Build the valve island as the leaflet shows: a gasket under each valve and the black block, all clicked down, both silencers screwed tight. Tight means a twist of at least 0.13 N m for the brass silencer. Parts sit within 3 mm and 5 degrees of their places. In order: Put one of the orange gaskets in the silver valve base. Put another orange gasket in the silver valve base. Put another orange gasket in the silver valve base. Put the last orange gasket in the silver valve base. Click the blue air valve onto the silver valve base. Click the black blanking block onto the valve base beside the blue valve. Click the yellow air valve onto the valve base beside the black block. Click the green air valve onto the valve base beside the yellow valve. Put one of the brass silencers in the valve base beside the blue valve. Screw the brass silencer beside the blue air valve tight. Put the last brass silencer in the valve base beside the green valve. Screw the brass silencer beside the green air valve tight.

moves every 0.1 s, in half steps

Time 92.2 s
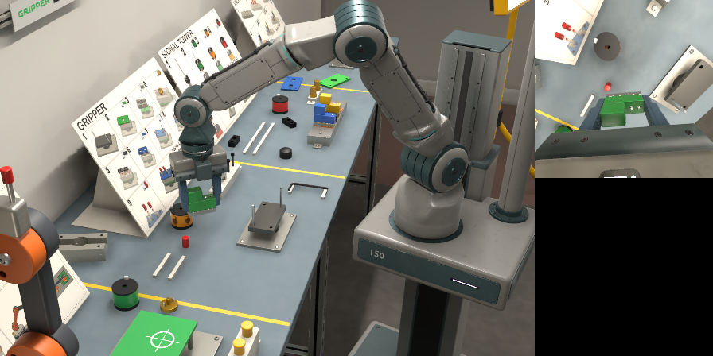C530 R463702568499600499593501536060e540602557

R500500500500500500500
hold
hold
hold
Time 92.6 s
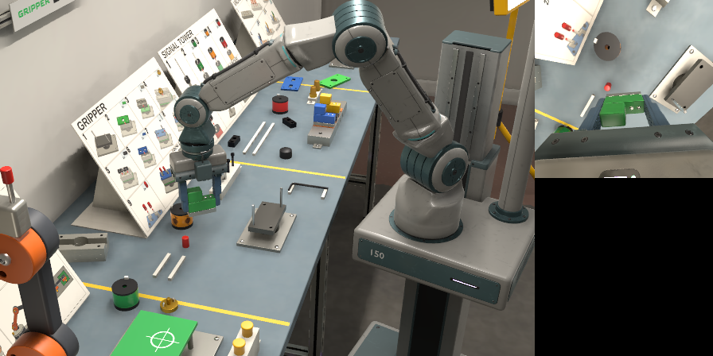C530 R463702568500600499593501536060e539602557

B495500498
B487500495
B476500491
B466500488
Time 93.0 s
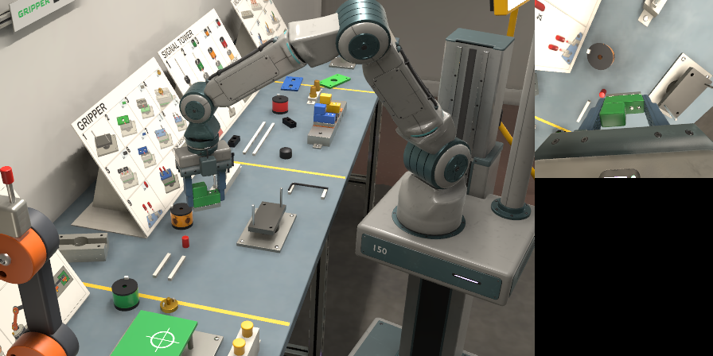C530 R466702575500600499594500535060e542602561

B457501485
B450501482
B443501480
R500498502 B437501479
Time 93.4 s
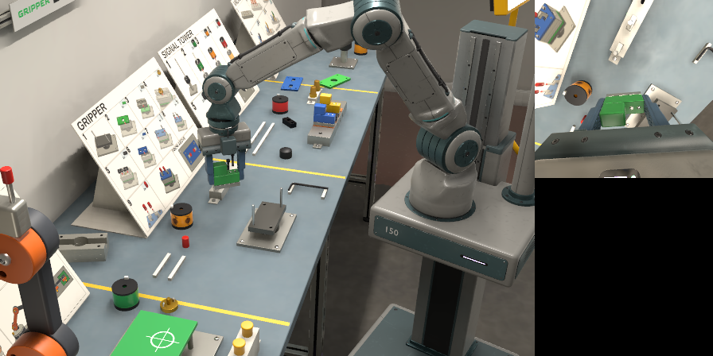C530 R477702599500600499595500530060e551602581

B432502477
B429502475
B427502476
B426502477
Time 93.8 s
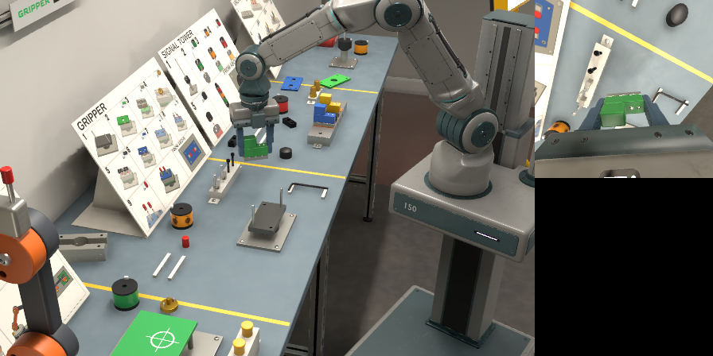C530 R494702633500600499597501523060e566602608

B427502477
B429501478
B434501479
B439501479
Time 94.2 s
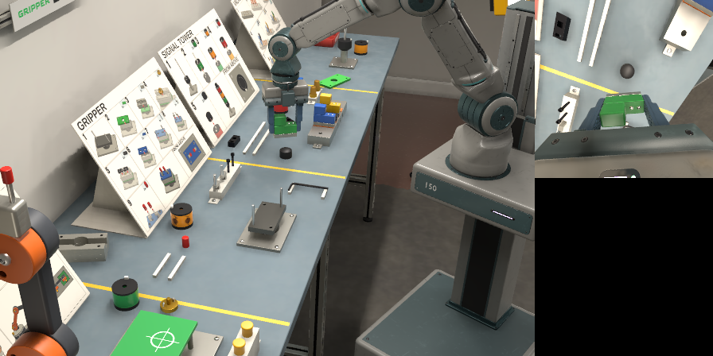C530 R512702663499600499599501517060e583602634

B445501480
R499500498 B452501484
B461501487
B470500491
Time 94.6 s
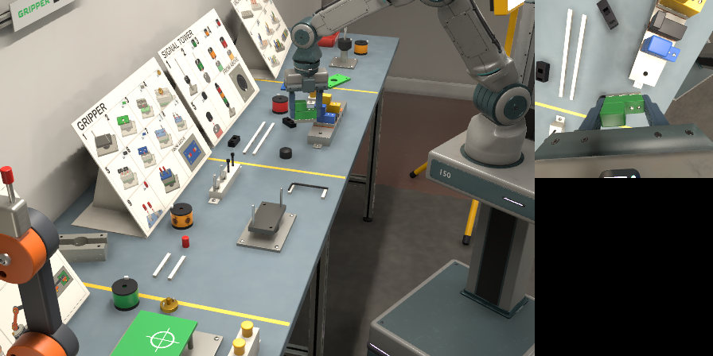C530 R526702683499600499599501512060e596602652

R499500498 B480500495
B490500498
hold
hold
